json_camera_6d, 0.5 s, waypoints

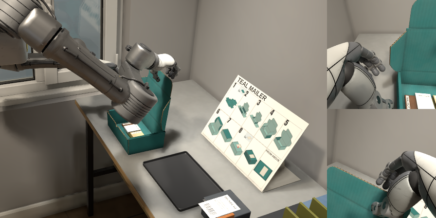R -1 -133 1744, 1 56 83, 83 -47 31, 36, tips 14 24 134, 25 76 135, 6 76 135, -11 77 131. L -208 -96 1900, 35 93 15, -66 36 -66, 60, tips 12 -13 134, 25 -89 135, 7 -89 135, -11 -89 131. Base. Camera 1775, 8 -87 -50
{"right": {"position": [-0.001, -0.133, 1.744], "rotation": [-0.562, -0.681, 0.470, 0.827, -0.467, 0.313], "gripper": 0.036, "thumb": [0.014, 0.024, 0.134], "index": [0.025, 0.076, 0.135], "middle": [0.006, 0.076, 0.135], "ring": [-0.011, 0.077, 0.131]}, "left": {"position": [-0.208, -0.096, 1.900], "rotation": [0.665, -0.131, -0.736, -0.661, 0.355, -0.661], "gripper": 0.060, "thumb": [0.012, -0.013, 0.134], "index": [0.025, -0.089, 0.135], "middle": [0.007, -0.089, 0.135], "ring": [-0.011, -0.089, 0.131]}, "base": [0.000, 0.000, 0.000]}

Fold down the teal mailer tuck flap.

{"right": {"position": [-0.001, -0.122, 1.749], "rotation": [-0.559, -0.688, 0.463, 0.829, -0.465, 0.311], "gripper": 0.026, "thumb": [0.015, 0.031, 0.133], "index": [0.025, 0.069, 0.135], "middle": [0.006, 0.071, 0.135], "ring": [-0.011, 0.073, 0.131]}, "left": {"position": [-0.192, -0.057, 1.896], "rotation": [0.851, -0.488, -0.194, -0.048, 0.295, -0.954], "gripper": 0.050, "thumb": [0.013, -0.018, 0.134], "index": [0.024, -0.085, 0.135], "middle": [0.007, -0.086, 0.135], "ring": [-0.011, -0.087, 0.131]}, "base": [0.000, 0.000, 0.000]}
